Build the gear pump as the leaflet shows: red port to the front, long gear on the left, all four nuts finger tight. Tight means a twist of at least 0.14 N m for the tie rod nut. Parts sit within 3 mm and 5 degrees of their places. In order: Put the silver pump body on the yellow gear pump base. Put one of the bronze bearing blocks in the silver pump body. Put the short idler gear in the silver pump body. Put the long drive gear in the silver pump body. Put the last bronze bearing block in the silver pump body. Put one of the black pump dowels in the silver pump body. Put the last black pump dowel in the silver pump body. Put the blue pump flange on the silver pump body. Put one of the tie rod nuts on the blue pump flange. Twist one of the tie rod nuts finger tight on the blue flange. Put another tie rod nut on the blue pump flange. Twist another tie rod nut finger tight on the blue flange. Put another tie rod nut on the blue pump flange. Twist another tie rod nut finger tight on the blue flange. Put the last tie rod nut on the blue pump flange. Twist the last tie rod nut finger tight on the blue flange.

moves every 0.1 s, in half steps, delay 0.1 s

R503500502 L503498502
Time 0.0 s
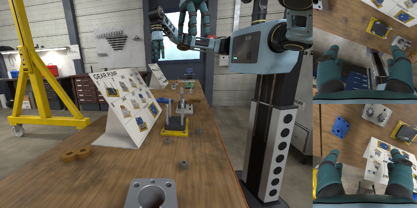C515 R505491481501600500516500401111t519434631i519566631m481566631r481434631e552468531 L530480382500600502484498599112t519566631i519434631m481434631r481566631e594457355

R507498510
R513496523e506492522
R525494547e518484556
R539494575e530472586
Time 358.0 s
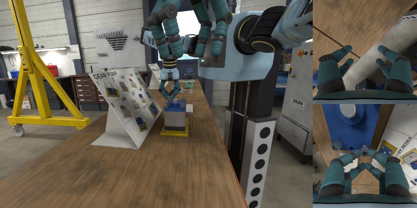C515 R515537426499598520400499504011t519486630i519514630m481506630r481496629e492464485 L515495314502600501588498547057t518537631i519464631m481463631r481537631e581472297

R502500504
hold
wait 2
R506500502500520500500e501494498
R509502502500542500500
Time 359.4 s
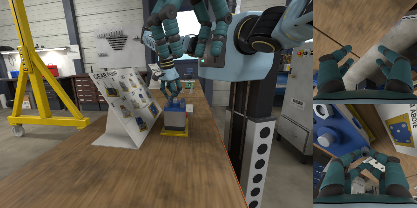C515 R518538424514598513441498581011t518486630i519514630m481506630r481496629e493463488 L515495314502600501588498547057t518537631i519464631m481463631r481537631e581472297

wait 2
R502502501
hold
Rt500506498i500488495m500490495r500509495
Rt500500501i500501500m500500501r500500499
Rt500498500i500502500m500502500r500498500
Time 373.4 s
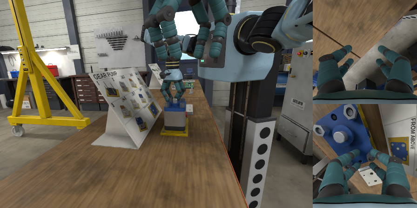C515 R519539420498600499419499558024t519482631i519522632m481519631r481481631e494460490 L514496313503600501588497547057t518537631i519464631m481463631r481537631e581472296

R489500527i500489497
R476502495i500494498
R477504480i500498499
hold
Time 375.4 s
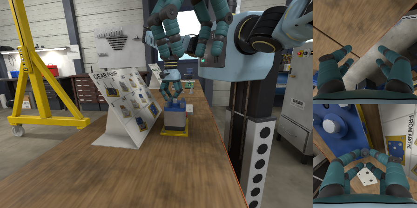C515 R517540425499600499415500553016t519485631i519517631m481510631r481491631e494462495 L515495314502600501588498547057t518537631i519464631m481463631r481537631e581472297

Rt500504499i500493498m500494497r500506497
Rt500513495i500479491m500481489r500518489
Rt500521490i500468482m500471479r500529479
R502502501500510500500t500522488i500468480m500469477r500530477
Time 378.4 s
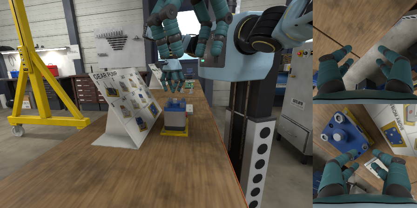C515 R518529424499600500440500580031t519476631i519524631m481523631r481477631e496456495 L515495314502600501588498547057t518537631i519464631m481463631r481537631e581472297

hold
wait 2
R501502506500486500500t500502499i500497499m500496499r500503499
R498506509500468500500t500506499i500492498m500491498r500508498
R497512510500450500500t500502500i500498500m500497500r500503500e498510509
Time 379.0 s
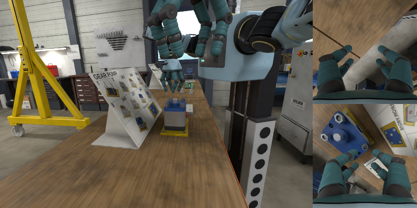C515 R518529424499600500438500579031t519477631i519524631m481523631r481477631e496456495 L515495314502600501588498547057t518537631i519464631m481463631r481537631e581472297

R497516510500440500500t500499501i500501501m500502501r500498501
R498522509500450500500m500505501r500496501
R500526507500468500500
R499530504
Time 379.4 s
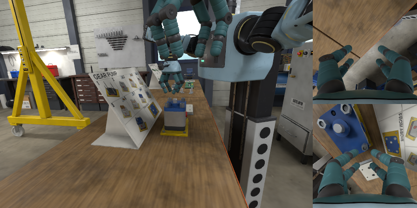C515 R517531425499600500418500557027t519478631i519522631m481521631r481479631e496458496 L515495314502600501588498547057t518537631i519464631m481463631r481537631e581472297

R499532504
R500532503
R502528504
hold
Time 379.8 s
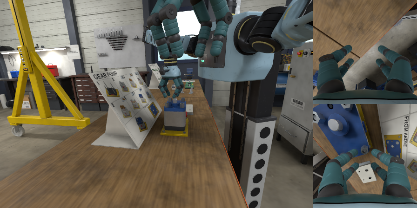C515 R517537425499600500414500552029t519477631i519522631m481523631r481478631e495461496 L515495314502600501588498547057t518537631i519464631m481463631r481537631e581472297

hold
hold
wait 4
R503504500500502500500t500506500i500495500m500495500r500505500
R501508498500504500500
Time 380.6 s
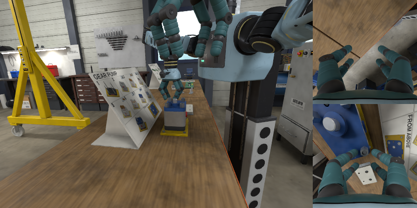C515 R517539425499600500415500552029t519477631i519522631m481523631r481478631e494462495 L515495314502600501588498547057t518537631i519464631m481463631r481537631e581472297

R501508498t500506500i500495500m500495500
Rt500506500i500495500m500495500r500505500
Rt500505500i500495500m500495500r500504500
Rt500505500i500495500m500495500r500504500
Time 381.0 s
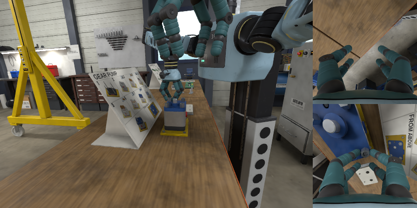C515 R517540425500600500415500553017t519484631i519517631m481518631r481482631e494463495 L515495314502600501588498547057t518537631i519464631m481463631r481537631e581472297

Ri500500499m500495500r500505500
Rt500501499i500500499m500495500
Rm500495500r500504500
Rm500495500r500505500
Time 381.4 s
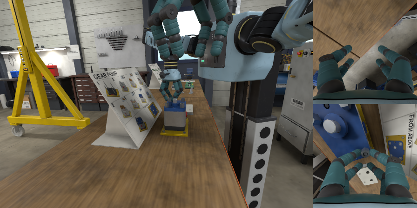C515 R517540425500600499415500553015t519486632i519517631m481512631r481488631e494463495 L515495314502600501588498547057t518537631i519464631m481463631r481537631e581472297

Rm500495500
Rt500499500m500495500r500505500
Rr500505500
R500502503499502502500t500504499i500493498m500493497r500507497
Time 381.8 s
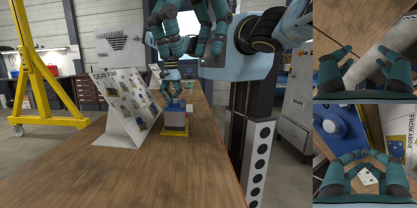C515 R517540425500600499415500553015t519485631i519517631m481507631r481492631e494463495 L515495314502600501588498547057t518537631i519464631m481463631r481537631e581472297

R502502501499510502500t500513495i500479491m500481488r500519489
R503502500500520500500t500522489i500468482m500470478r500529479
R504502498500528500500t500522488i500467480m500468476r500531477
R504502498500530500500t500522489m500469477
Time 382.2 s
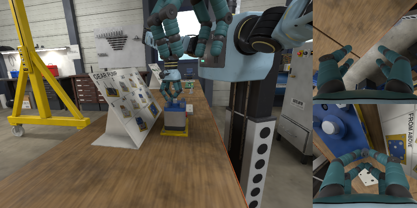C515 R517540425499600499418500557011t518487630i519514630m481505630r481495630e494463495 L515495314502600501588498547057t518537631i519464631m481463631r481537631e581472297

R504500498500532500500
R504500498500532500500
R504500498500532500500
R504500498500530500500e501492488
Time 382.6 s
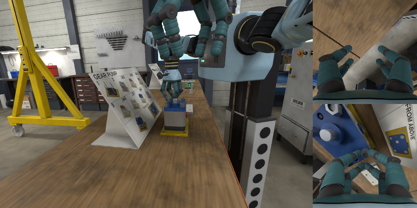C515 R518540424499600499429500571011t517487630i519515630m481504630r481495630e494463494 L515495314502600501588498547057t518537631i519464631m481463631r481537631e581472297

R503502500500522500500
hold
hold
hold
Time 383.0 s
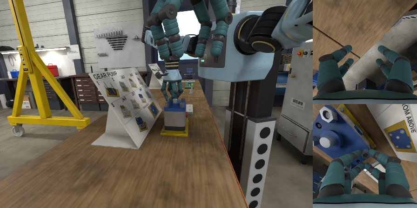C515 R518540423499600500439500579011t518487630i519515630m481504630r481495630e494461492 L515495314502600501588498547057t518537631i519464631m481463631r481537631e581472297

R506500505
hold
Rt500510496i500482492m500483491r500517491
R506498505t500499500i500499500m500499500r500499500
Rt500498500i500502500m500502500r500498500
Rt500496500i500504500m500504500r500496500
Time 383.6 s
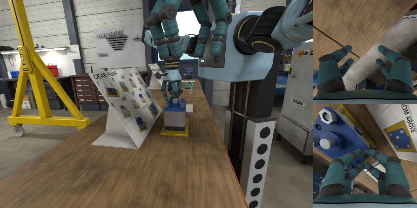C515 R517540423499600500440500580011t519488630i519515630m481506631r481495630e494461492 L514495314502600501588498547057t518537631i519464631m481463631r481537631e581472297

R505494504t500490500i500511500m500515499r500485500
R505484504t499488501i500512500m500515500r500485501
R502468501i500509500m500513500
R500448500t499498501i500501500m500507500r500493500
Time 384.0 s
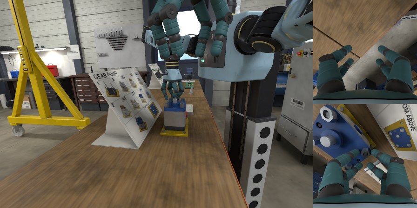C515 R518539423499600499440500580029t519479630i519523631m481516631r481484631e494461493 L515495314502600501588498547057t518537631i519464631m481463631r481537631e581472297

R500442500i500497500
R502450501t500502500m500502500r500498500
R503466502
hold
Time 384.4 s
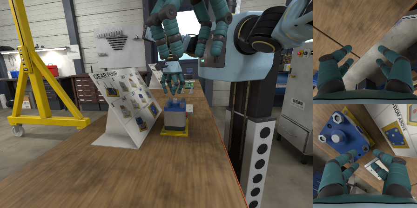C515 R518530423499600499440500580032t518476631i519525631m481523631r481477631e496458495 L515495314502600501588498547057t518537631i519464631m481463631r481537631e581472297

hold
hold
hold
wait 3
R499504504500484500500t500502499i500497499m500497499r500503499
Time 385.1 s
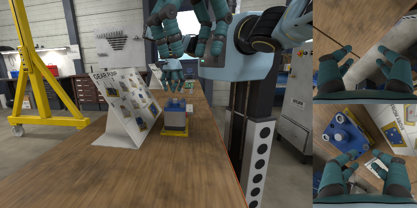C515 R518528423499600499440500580031t518476631i519524631m481523631r481477631e496457495 L515495314502600501588498547057t518537631i519464631m481463631r481537631e581472297

R496508509500468500500t500505499i500492498m500492498r500509498
R493512512500448500500t500502500i500497500m500497500r500503500
R495516514500440500500t500504499i500493498m500493498r500507498
R497524513500452500500t500498501i500504501m500504501r500495501
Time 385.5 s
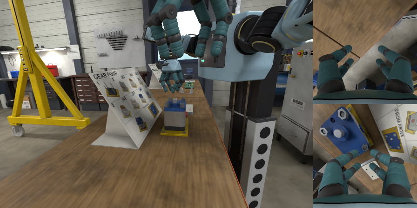C515 R517530424499600499425500567023t518480630i519519630m481519630r481482630e496459496 L515495314502600501588498547057t518537631i519464631m481463631r481537631e581472297

R500530510500470500500m500504501e496512502
R501536508i500505502
R501536506r500497501
R500534503
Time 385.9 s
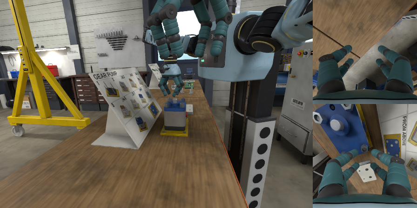C515 R517535425500600500415500552028t518478631i519522631m481522631r481478631e495461497 L515495314502600501588498547057t518537631i519464631m481463631r481537631e581472297

R500528503
hold
hold
hold
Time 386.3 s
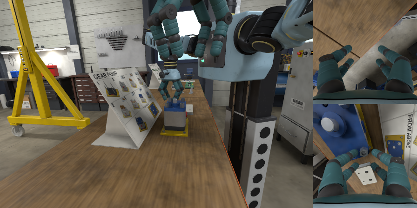C515 R517539425500600500415500552029t518478631i519523631m481522631r481477631e494463496 L514495314502600501588498547057t518537631i519464631m481463631r481537631e581472297

R502500501
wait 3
R503502502499502502500t500505500i500494500m500496500r500505500
R504504501499504502500
Rt500505500m500496500r500505500
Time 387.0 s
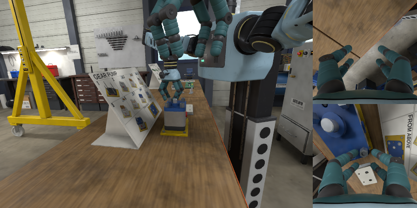C515 R517540425499600499415500553025t518480631i519521631m481521631r481479631e494464496 L515495314502600501588498547057t518537631i519464631m481463631r481537631e581472297

Rt500505500i500494500m500496500r500505500
Rt500505500i500494500m500496500r500505500
Rt500505500i500494500m500496500r500505500
Rt500505500i500500499m500496500r500505500
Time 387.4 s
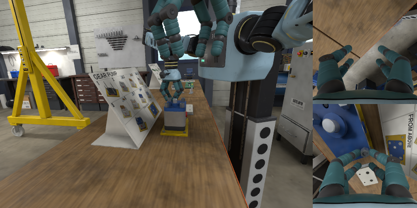C515 R517540425499600499416500554015t518485631i519516632m481516631r481484631e494464496 L515495314502600501588498547057t518537631i519464631m481463631r481537631e581472297

Rt501500500m500496500r500505500
Ri500500499m500496500r500505500
R500504503t500499500m500496501r500505500
Rm500496500r500505500
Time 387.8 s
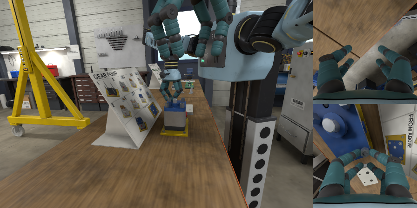C515 R517540425499600499416500554015t519485631i519516631m481512631r481490631e494464496 L515495314502600501588498547057t518537631i519464631m481463631r481537631e581472297

Rm500495500r500505500
Rm500494500r500504500
R502504501501502498500
R502502501501510498500t500505498i500492497m500493496r500508496
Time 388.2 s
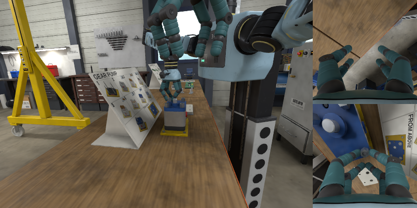C515 R517540425499600499416500554015t518485631i519516631m481508632r481494632e494464496 L515495314502600501588498547057t518537631i519464631m481463631r481537631e581472297

R504502501501520498500t500514494i500478490m500481488r500521487
R506502499502526501500t500522489i500467481m500470478r500532477
R506502499502530501500t500523488i500466480m500469477r500532476
R506500499500530500500i500467480
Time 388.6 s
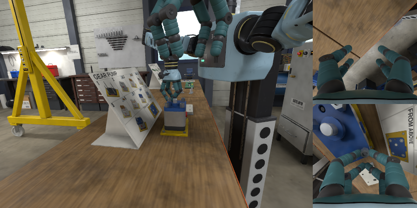C515 R518540425499600499422500562011t518487630i519514630m481506630r481496630e494464495 L514495314502600501588498547057t518537631i519464631m481463631r481537631e581472297

R506500499500532500500m500470478
R506500499500532500500t501521489
R506500499500530500500
R504500498500522500500
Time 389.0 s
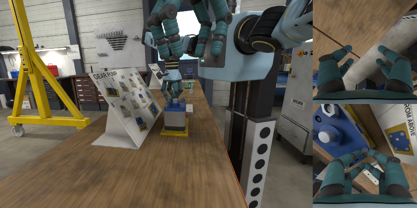C515 R518540424499600500434500575011t517487630i519514631m481506630r481496630e494463494 L514495314502600501588498547057t518537631i519464631m481463631r481537631e581472297

hold
hold
R503500502
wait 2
R503498502t501511496i499481492m500483491r500517490
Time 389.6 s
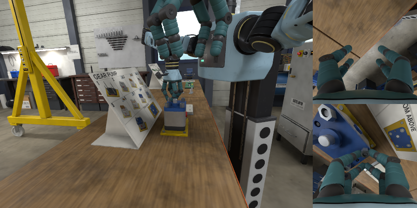C515 R518540424499600500439500579011t517487630i519514631m481506630r481496630e494463493 L514495314502600501588498547057t518537631i519464631m481463631r481537631e581472297

R503496502t499500500i500501500m500499500r500499500
Rt500498500i500502500m500502500r500498500
Rt500496500i500504500m500504500r500496500
R500490503t501489500i500509500m500515500r500485500
R500478503t502489500i500510499r500484500
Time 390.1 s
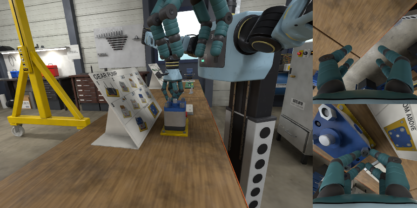C515 R518540424499600500439500580017t516485630i519518631m481508630r481493631e494463493 L515495314502600501588498547057t518537631i519464631m481463631r481537631e581472297

R500458503t502494501i500506500m500513501
R502444504i500501500e513470513
R500446503i500498500
R499458504
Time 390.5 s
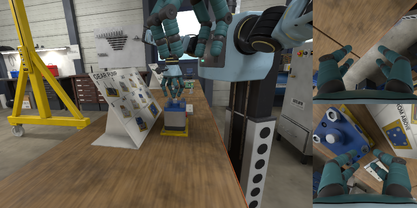C515 R518534424499600500440500580034t518476631i519526631m481522631r481478631e495461495 L514495314502600501588498547057t518537631i519464631m481463631r481537631e581472297

R499476504m500501500r500499500
R500488503
hold
hold
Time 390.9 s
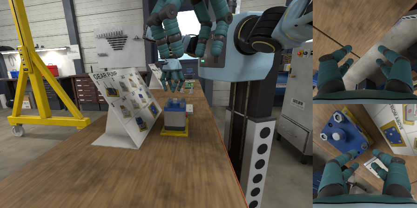C515 R518528424499600500440500580032t518476631i519524631m481523631r481477631e496458496 L515495314502600501588498547057t518537631i519464631m481463631r481537631e581472297

hold
hold
hold
R498488516t500488500i500512500m500512500r500488500
R493476532t500476500i500524500m500524500r500476500
